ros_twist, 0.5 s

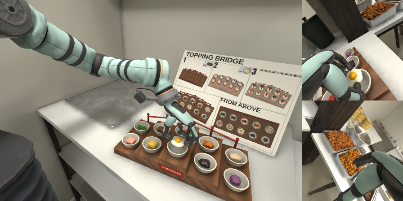R 390 -210 284, 0 0 -100, 100 0 0, 81, tips 13 -10 103, 18 89 104, 3 89 105. L 431 301 93, -3 -23 -97, -99 15 0, 19, tips 13 -17 90, 14 -60 91, 6 -38 54. Base. Camera 448 -19 394, -25 84 -48, 96 29 1

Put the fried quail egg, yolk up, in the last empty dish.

right_twist: {linear: {x: 0.000, y: 0.000, z: 0.000}, angular: {x: 0.00, y: 0.00, z: 0.00}}
right_gripper: {position: 0.081}
right_thumb: {thumb_x: 0.000, thumb_y: 0.000, thumb_z: 0.000}
right_index: {index_x: 0.000, index_y: 0.000, index_z: 0.000}
right_middle: {middle_x: 0.000, middle_y: 0.000, middle_z: 0.000}
left_twist: {linear: {x: -0.001, y: 0.001, z: -0.002}, angular: {x: 0.00, y: 0.00, z: 0.00}}
left_gripper: {position: 0.004}
left_thumb: {thumb_x: 0.000, thumb_y: 0.000, thumb_z: 0.000}
left_index: {index_x: 0.000, index_y: 0.000, index_z: 0.000}
left_middle: {middle_x: 0.000, middle_y: 0.000, middle_z: 0.000}
cmd_vel: {linear: {x: 0.000, y: 0.000}, angular: {z: 0.000}}
